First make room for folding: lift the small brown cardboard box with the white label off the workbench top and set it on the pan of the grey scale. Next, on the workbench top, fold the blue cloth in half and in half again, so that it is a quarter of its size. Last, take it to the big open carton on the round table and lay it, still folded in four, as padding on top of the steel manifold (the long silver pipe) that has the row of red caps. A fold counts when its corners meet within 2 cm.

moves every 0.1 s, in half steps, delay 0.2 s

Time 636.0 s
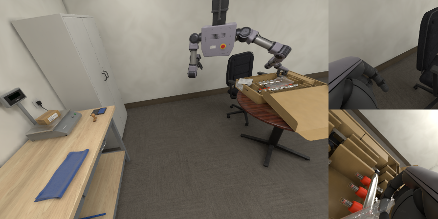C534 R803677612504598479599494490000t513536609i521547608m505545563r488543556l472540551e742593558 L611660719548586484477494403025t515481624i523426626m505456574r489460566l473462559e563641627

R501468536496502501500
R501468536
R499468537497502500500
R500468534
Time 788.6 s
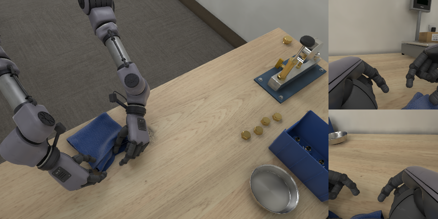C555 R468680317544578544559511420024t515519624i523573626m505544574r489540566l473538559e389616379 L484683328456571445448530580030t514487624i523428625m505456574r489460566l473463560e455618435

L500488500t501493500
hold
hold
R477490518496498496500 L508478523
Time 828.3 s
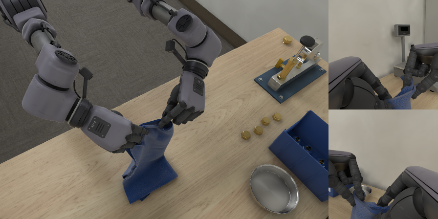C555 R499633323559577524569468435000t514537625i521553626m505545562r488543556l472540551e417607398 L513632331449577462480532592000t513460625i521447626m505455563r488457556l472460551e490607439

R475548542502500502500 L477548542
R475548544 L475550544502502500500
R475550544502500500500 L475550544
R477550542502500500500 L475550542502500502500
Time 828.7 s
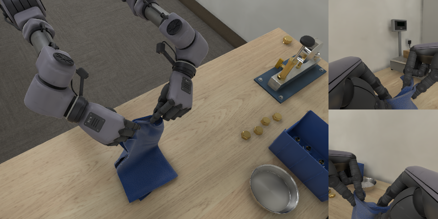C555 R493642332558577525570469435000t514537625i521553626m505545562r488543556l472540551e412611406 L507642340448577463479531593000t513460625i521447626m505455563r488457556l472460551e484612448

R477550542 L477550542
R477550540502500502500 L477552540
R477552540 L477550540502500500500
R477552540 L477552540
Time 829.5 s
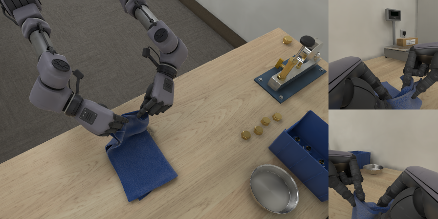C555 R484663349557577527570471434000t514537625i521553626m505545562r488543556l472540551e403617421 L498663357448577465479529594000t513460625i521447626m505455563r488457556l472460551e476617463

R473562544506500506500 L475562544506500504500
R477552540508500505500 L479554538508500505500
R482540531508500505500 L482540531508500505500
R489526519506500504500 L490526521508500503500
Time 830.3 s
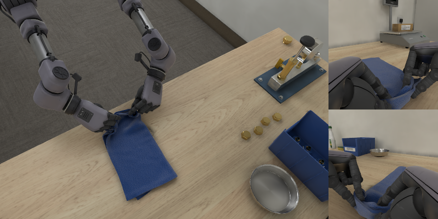C555 R476681362554578533571480432000t514537625i521553626m505545562r488543556l472540551e398618427 L490681371444578471478520595000t513460625i521447626m505455563r488457556l472460551e473618471

hold
R500500500
L500500502
R496500506 L496504506500502498500
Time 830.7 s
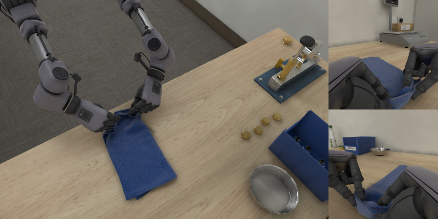C555 R476682363553577534571481432000t514537625i521553626m505545562r488543556l472540551e398618427 L490682371444577471478520595000t513460625i521447626m505455563r488457556l472460551e473618471

R491504515498500498500 L491506517498502498500
R488506521496500498500 L486508521498500498500
R488504521496500496500 L486506523496500498500
R491502515 L491504515
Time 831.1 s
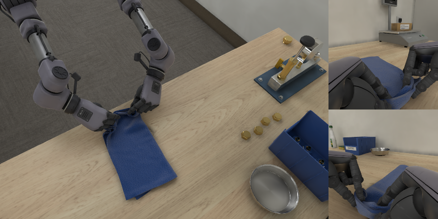C555 R475682364554577533571480432000t514537625i521553626m505545562r488543556l472540551e397618429 L489682372444578471479520596000t513460625i521447626m505455563r488457556l472460551e473618472

hold
R500500500 L500500500
hold
hold
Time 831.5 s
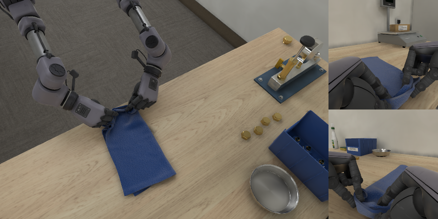C555 R473683367555577532570477433000t514537625i521553626m505545562r488543556l472540551e395618432 L487683376445577469479522595000t513460625i521447626m505455563r488457556l472460551e471618475

hold
R500500502498500500500t502512496i499487495m500500501 L500498500500500498500t503485495i499514495
R498500502t502504498i500496498m500499504r500499503l500499503 L498498502500498498500t503495498i500505498m500501504r500501503l500501503
R496498504t501494500i501509500m500498508r500499506l500499506 L498496504t502508499i501491500m500500506r500503507l500501505
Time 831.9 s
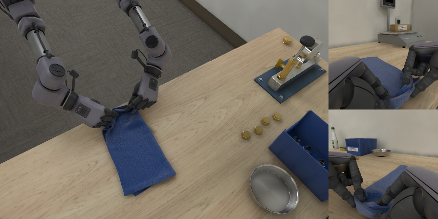C555 R473683367555577532571477433000t514537625i521553626m505545562r488543556l472540551e395618432 L487683375445577469479522595000t513460625i521447626m505455563r488457556l472460551e471618475

R496494502t501489500i501515500m500500506r500498509l500499506 L498494504t502514499i502484500m500502508r500501506l501502508
R496490504t501488500i501515499m500500506r500498507l500499505 L498490504t502514499i502482499m500501508r500501506
R496488504i501509499m500500505l500499504 L498488506i501489499r500501504
R494484506502500502500t500497500i500502500m500500504 L499484508502500502500t500503500i500497500m500499503r500501503
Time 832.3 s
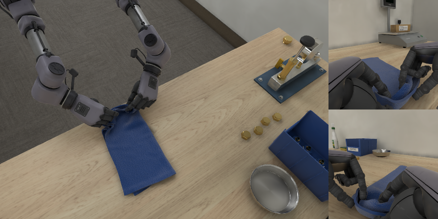C555 R473682368555578531570477433008t515530625i522563626m505544570r489541563l473539556e395618433 L487682376445578469478523595007t515469625i522438626m505457570r489459562l473462557e470618476

R494482504504500504500 L499482508504500502500i500501500
R494478502506500504500i500499500 L500478506506500504500
R492474499506500504500t500501500 L502476506506500506500i500501500
R492470495508500503500 L508470505508500505500
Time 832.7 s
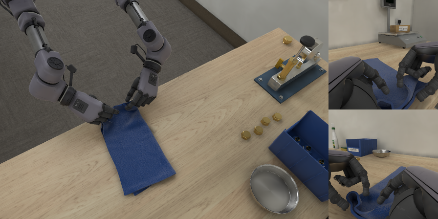C555 R471679369554578533571479432016t515525624i522568626m505544574r489540566l473538560e394618435 L487679378445578470478521595016t515475625i522432626m505456574r489460566l473462559e468618478

R489468489508502505500 L516468505508500503500
R482468473507508508500 L532468502508492501500
R473468460503514508500 L548468502508486499500
R468468454503518508500 L556468504508482499500
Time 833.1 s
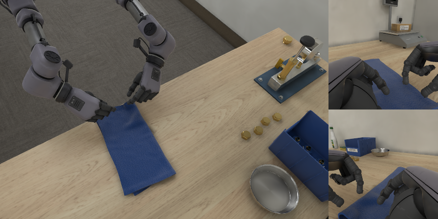C555 R469673367552578536571485431015t515525624i522567625m505544574r489540566l473538560e394618436 L489673379443578474477515596015t515475625i522432626m505456575r489460566l473462559e467618478

R468468452501520508500 L558468504508480497500
R470468452501520508500 L556468502508480497500
R468468450501520508500 L556468502508480497500
R468468450503520508500 L558468504508480497500
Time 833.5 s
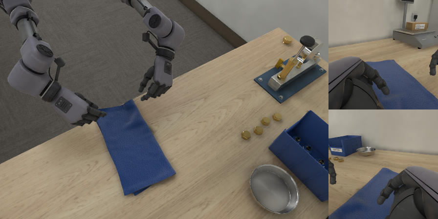C555 R463666358551580531562490422015t515525624i522567625m505544574r489540566l473538560e392618435 L500666379447580472464510593015t515475625i522432626m505456575r489460566l473462559e470619480

R468468450501520508500 L558468504508480495500
R468468452501520508500 L558468502508480495500
R470470454501520508500 L552470502508480497500
R482482471 L532482502
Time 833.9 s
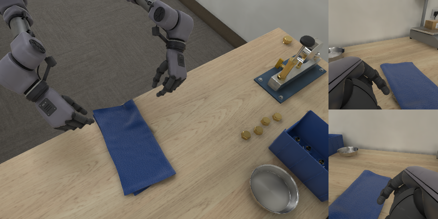C555 R456660347551583524551494414015t515525624i522567625m505544574r489540566l473538560e389619432 L513660380453583469452505587015t515475625i522432626m505456575r489460566l473462559e474619481

L512492501
hold
L500500500
B500499500
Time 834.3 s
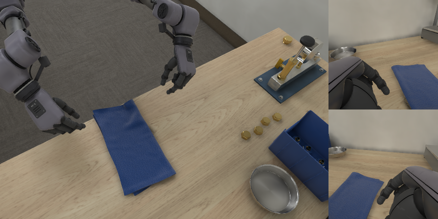C555 R453656342550584521545496411015t515525624i522567625m505544574r489540566l473538560e388619429 L518656380456584468446503584015t515475625i522432626m505456575r489460566l473462559e477619480

B500497503
B500492508
B499487514
B499481520
B499475525
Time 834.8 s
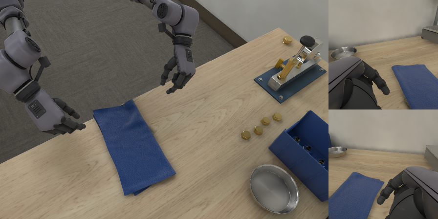C555 R453657342550584522545496411015t515525624i522567625m505544574r489540566l473538560e387619428 L518656380456584468445503584015t515475625i522432626m505456575r489460566l473462559e476619480

B499469531
B499464537
B499460542
B499455547
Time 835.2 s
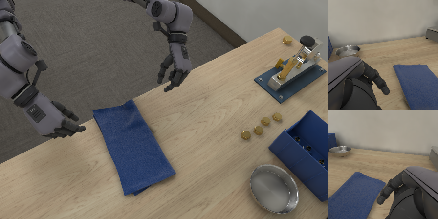C555 R453657340548584525552496414015t515525624i522567625m505544574r489540566l473538560e381619421 L515656382458584465440503580015t515475625i522432626m505456575r489460566l473462559e466619479

B500450551
B500445557
B500441561
B500438564
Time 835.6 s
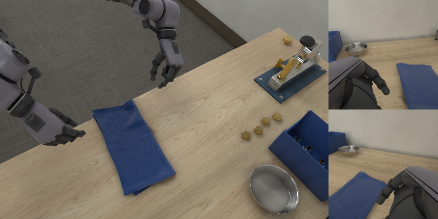C555 R453657335545584531562496422015t515525624i522567625m505544574r489540566l473538560e372619407 L510656386463584460430503571015t515475625i522432626m505456575r489460566l473462559e448619475

B500434569
B500431572
B500429574
B501427575
